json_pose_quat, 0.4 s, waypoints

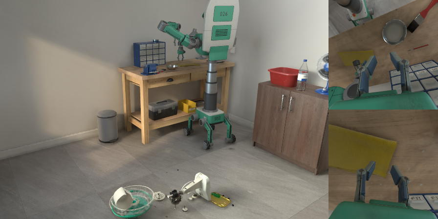R 507 146 958, 0 0 -100, 14 99 0, 41. L 371 281 1177, 0 0 -100, 0 100 0, 36. Base. Camera -2743 2031 1594, 84 -43 -33, -45 -89 0
{"right": {"position": [0.507, 0.146, 0.958], "rotation": [0.001, -0.068, -0.998, 0.001], "gripper": 0.041}, "left": {"position": [0.371, 0.281, 1.177], "rotation": [0.001, 0.000, -1.000, 0.000], "gripper": 0.036}, "base": [0.000, 0.000, 0.000]}

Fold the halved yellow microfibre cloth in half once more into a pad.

{"right": {"position": [0.525, 0.143, 0.902], "rotation": [-0.002, -0.070, -0.998, 0.001]}}
